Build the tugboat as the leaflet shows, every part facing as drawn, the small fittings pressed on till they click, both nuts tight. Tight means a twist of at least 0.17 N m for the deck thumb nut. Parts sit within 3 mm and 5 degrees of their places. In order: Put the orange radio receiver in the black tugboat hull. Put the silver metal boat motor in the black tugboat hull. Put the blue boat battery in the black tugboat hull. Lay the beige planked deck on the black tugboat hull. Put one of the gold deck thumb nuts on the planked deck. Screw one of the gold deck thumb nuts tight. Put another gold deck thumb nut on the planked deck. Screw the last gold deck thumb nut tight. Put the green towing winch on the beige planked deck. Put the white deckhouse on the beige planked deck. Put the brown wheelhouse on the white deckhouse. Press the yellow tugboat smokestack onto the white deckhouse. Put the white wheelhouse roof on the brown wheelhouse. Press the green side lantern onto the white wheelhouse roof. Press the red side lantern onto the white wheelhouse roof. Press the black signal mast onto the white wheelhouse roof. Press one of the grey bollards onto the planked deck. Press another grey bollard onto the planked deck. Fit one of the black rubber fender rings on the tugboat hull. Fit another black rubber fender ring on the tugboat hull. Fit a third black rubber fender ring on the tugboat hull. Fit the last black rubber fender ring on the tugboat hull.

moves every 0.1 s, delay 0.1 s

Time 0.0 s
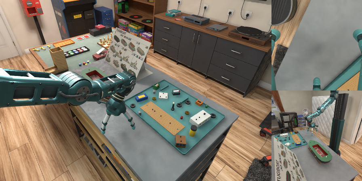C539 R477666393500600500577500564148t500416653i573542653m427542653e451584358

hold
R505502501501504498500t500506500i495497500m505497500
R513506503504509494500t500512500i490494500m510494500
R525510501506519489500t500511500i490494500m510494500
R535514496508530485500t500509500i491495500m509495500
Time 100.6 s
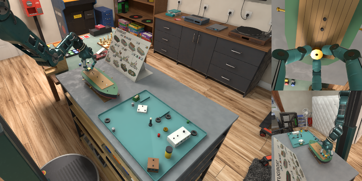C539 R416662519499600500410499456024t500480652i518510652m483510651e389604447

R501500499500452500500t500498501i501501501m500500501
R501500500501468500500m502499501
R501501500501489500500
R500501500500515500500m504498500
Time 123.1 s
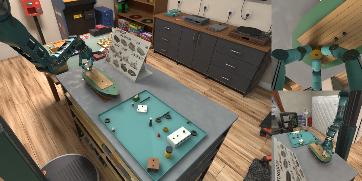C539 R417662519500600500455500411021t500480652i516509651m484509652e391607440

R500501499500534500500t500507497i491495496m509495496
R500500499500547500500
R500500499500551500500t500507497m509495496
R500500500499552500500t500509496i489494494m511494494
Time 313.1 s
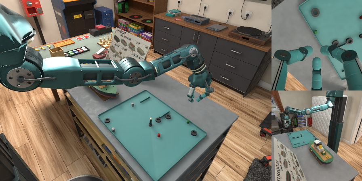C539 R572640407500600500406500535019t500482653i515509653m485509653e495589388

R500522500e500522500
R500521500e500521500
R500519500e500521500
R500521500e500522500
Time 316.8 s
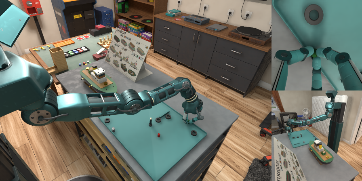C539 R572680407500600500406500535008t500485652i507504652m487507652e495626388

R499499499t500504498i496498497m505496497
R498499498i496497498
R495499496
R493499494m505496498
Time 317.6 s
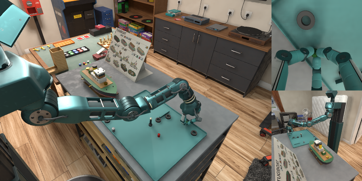C539 R568679404500600500406500535008t500485652i507504652m488507652e492636386

R498501498t500501499i499499499m501499499
Rt500499500i501500500m499500500
Rt500499500i501501500m499501500
Rt500498500i502501500m498501500
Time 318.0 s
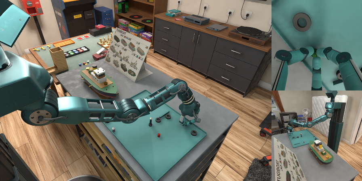C539 R567680403500600500406500535010t500484652i507504652m487508653e491637386

Rt500497500i502501500m498501500
Rt500495500i506503500m496502500
R500500500t500497500i509505500
Rt500499500
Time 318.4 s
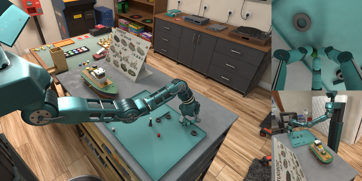C539 R567680403500600500406500535018t500480652i511506652m484509653e491637386

hold
hold
R502500501
R504500502
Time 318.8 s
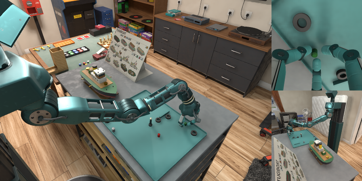C539 R567680403500600500406500535024t500480652i517510652m482510653e491637386

R503500502
hold
hold
hold
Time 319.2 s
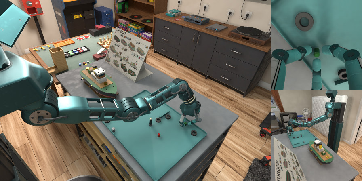C539 R568680404500600500406500535024t500480652i518510652m482510653e492636386

R501502501
R501503501500501499500t500502500i498499500m503498500
Rt500505500i496498500m505497500
hold
Rt500505500i496498500m505497499
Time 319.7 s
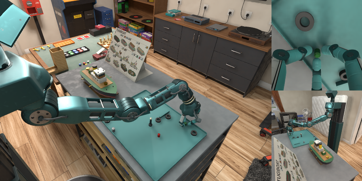C539 R568681404501600500407501536020t500481652i516509652m484509653e491636386

Rt500505500i496498500m505497499
Ri496498500m504497500
Rt500501500i499500500m501500500
Rt500504497i494496496m506497496
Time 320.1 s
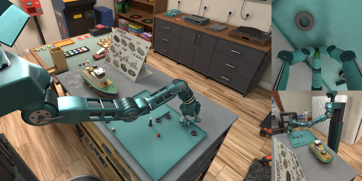C539 R568681404501600500407501536011t500487653i513507653m489507653e491636386

R500501500t500509495i488493492m512493492
Rt500513493i484491490m516491490
Rt500512494
hold
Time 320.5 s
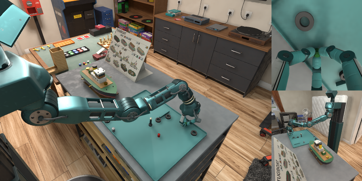C539 R568681404501600500407501536008t500488652i512507651m490506651e491636386

Rm514492491
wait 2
R500498500
R500494500e500494500
R500487500e500487499
R500481500e500481499
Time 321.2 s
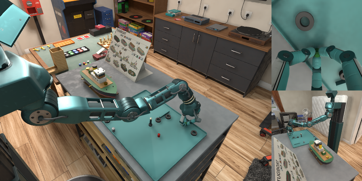C539 R568680404501600500407501536008t500488652i511507651m490506651e491635386

R499476500e500478500
R499472500e501476500
R500474500e501476500
R500478500e501477500
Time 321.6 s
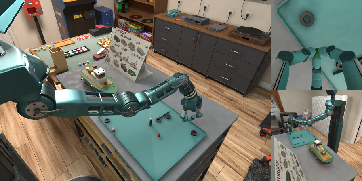C539 R568670404501600500407501536008t500488652i511507651m490506651e492626386

R500478500e500477500
R500477500e500477500
R500476500e501477500
R500479500e500478500
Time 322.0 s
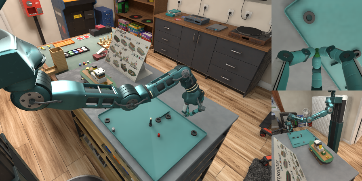C539 R568659404501600500407501536008t500488652i511507651m490506651e492614386

R500479500e500478500
R500478500e500478500
R500478500e500478500
R500477500e500477500
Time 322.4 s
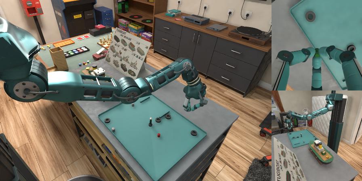C539 R568651404501600500407501536008t500488652i511507651m490506651e492607386

R500479500e500477500
R500482500e500479499
R500489500e499485499
hold
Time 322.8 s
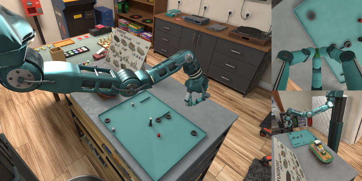C539 R568642404501600500407501536008t500488652i511507651m490506651e492598386

hold
hold
hold
hold
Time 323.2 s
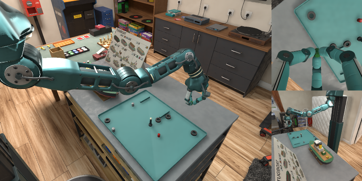C539 R568642404501600500407501536008t500488652i511507651m490506651e491596386

R494496503500498500500
R487494507500496500500
R472495516500493501500
R459497524500490501500
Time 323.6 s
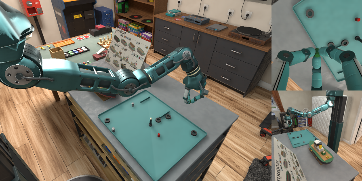C539 R565640406501600500405501532008t500488652i511507651m490506651e490599386

R449498530500488500500
R445498532500487500500
R443498532500487501500
R444498532500487501500
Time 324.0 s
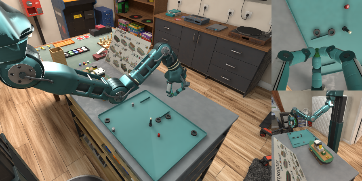C539 R544639419501600500401501515008t500488652i511507651m490506651e478613391

R444498533500487501500
R444498533500487501500
R444498533500487501500
R444498533499487501500
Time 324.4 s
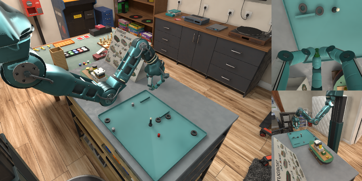C539 R521638432501600501400501497008t500488652i511507651m490506651e466621396

R443498533499487501500
R443498533500487501500i486491492
R444498533500487501500
R445498533500487501500
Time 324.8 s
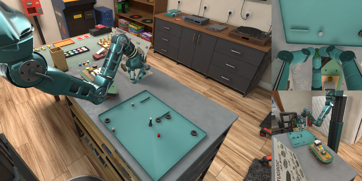C539 R495637448501600500403501476008t500488652i511507652m490506651e450625404

R444498532500488501500
R444498532500488501500i486491492
R445498533500487500500i486491492
R444498533500487500500i486491492
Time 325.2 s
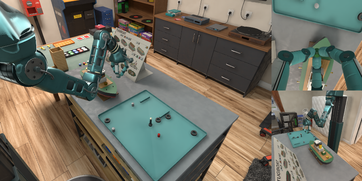C539 R474636460501600500408501461008t500488652i511507652m490506651e442625409

R444498532501487501500i486491492
R445497532501487501500i486491491
R448498531500488500500i486491491
R454500527500489500500i486491491
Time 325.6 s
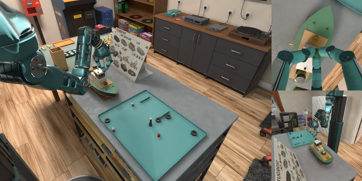C539 R449636476501600500418501443008t500488652i511507652m490506651e427622417

R471507517501492501500i487491492
R488512506501495501500i487491492m513491492
R499510500i487491492m513491492
Ri487490492m513491492
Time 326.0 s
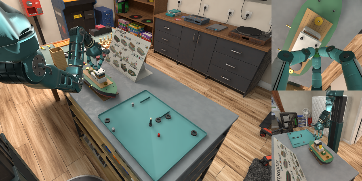C539 R441639480501600500423501436008t500488652i511507652m490506651e423621417

Ri487490492m513491492
Ri487490492m513491492
R500501501i487490492m513491492
R501504501i487490491m513491491
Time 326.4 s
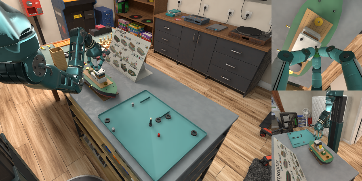C539 R441639480500600501423501436008t500488652i511507652m490506651e423622417

R502507502i487490491m513491491
R501508501i487490492m513491492
R500508500i487490492m513491492
R500507500500500499500i487490492m513491492
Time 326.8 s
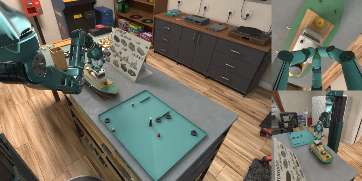C539 R441642481500600501423500436008t500488652i511506652m490506651e424623416

R500507500i487490492m513491492
Ri487490492m513491492
Ri487490491m513491492
Ri487490492m513491492
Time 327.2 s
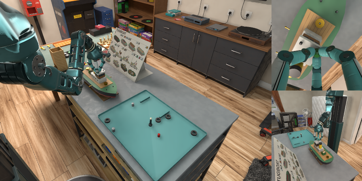C539 R441643481501600501423502436008t500488652i511506652m490506651e423624415

Ri487490492m513491492
Rt500509495i490493494m510493494
R500502500t500503498i496497498m503498498
R500501500t500499500i501500500m499500500
Rt500499500m499501500
R500501500t500498500i501501500m499501500
Rt500498500i502501500m498501500
Rt500494500i505503500m494503500
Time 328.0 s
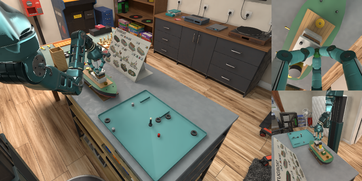C539 R441643481501600501423501436012t500485652i513508652m488507652e423623415

Rt500492500i507504500m492504500
Rm493504501
Rt500496501
R500498500
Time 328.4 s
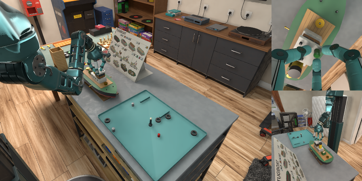C539 R441644481501600501423501436026t500478652i519511652m482510652e423624415

R500492500
R501483500500501500500t500503500i499499501m502499500
R503469497500504500500t500502499i499499500m502499499
R508463491500507500500t500506498i493496498m508496497
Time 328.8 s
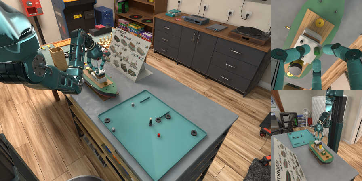C539 R442640481501600500423501436029t500477653i520512652m480511653e423622416

R522479477500511500500t500502500i497498500m502499500
R537502462499513501500t500504499i495497498m505497498
R545515453499515501500t500499501i501500501m498501502
R546517452499515500500
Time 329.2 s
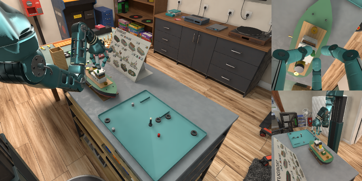C539 R452633469500600500413501450018t500482652i515509651m485508651e430624414

R545517453499514500500t500499501
R544516453499514500500
R544516453500515500500
R545516453500515499500
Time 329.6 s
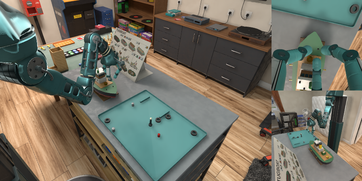C539 R468639452500600500406500467021t500481652i516509652m483510653e437630404

R545517453499514499500
R544517453499514500500
R544516454499514500500
R545516454500514500500
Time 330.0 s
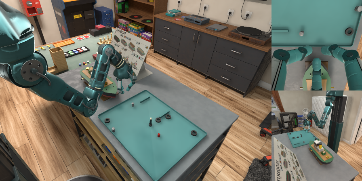C539 R489647429500600500400500490021t500481652i516509652m483510653e445636389

R545516453500514499500
R544516453499515499500
R544516453499515500500
R544516454500515500500
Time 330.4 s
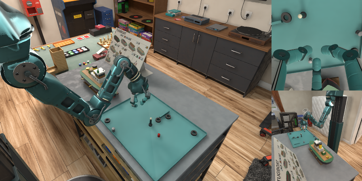C539 R507654410499600500401499511021t500481652i516509652m483510653e451637379

R544516454500514499500
R543518455499514499500
R534528465499514499500
R523536477500513499500
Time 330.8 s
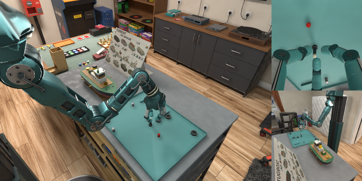C539 R525661390499600500405499532021t500481652i516509652m483510653e457636372

R510534490500510499500
R503524498500506499500
R500513501
hold
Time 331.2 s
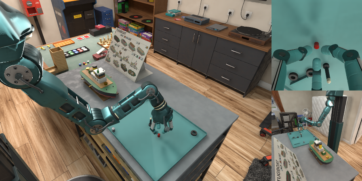C539 R529673386499600501410499543021t500481652i516509652m483510653e456637371

hold
hold
hold
R499506501
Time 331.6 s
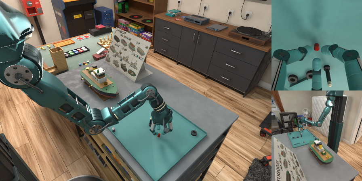C539 R529674386499600501410499543021t500481652i516509652m483510653e455637371

R499513501499500499500
R500517501
R500516501
R500510501500501500500
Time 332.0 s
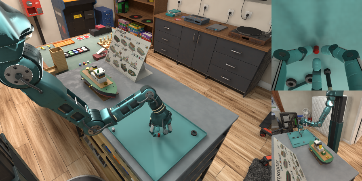C539 R529678386500600500410500543021t500481652i516509652m483510653e454638370

R500504500
hold
Rt500503500i498499500m503498500
Rt500505500i496498500m505497500
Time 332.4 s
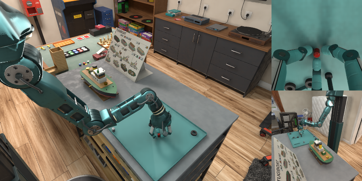C539 R529681386500600499410500544021t500481652i516509652m484509653e454638370

Rt500505500
Rt500505500i496498500m505497499
Rt500505500i496498500m504497500
Rt500501500i498499500m501499500
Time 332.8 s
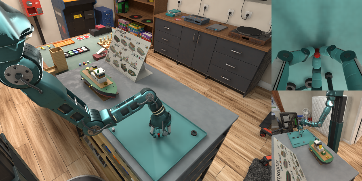C539 R529681386500600500410500544011t500486653i513507653m488507653e454638370

Rt500504497i494497496m507496496
Rt500509495i488493493m513493492
Rt500513493i484491490m517490489
hold
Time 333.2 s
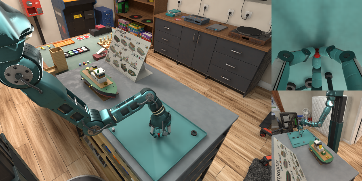C539 R529681386500600500410500544009t500488652i512507652m489506652e454638370

hold
R500491500
R500481500500499500500
R500464501500495500500
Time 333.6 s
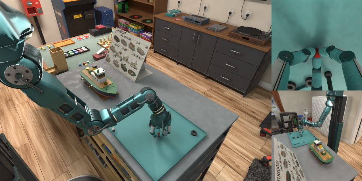C539 R529679386500600500410501544008t500488652i512507652m490506652e454638370

R497451504500491500500
R486451518500487500500
R473461533500486501500
R463472544500486501500
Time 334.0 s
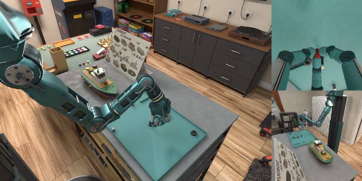C539 R524659393501600500404501528008t500488652i511507652m490506652e456636374

R459479549500487500500
R457483551500487500500
R458484552500487501500
R459484551500487501500
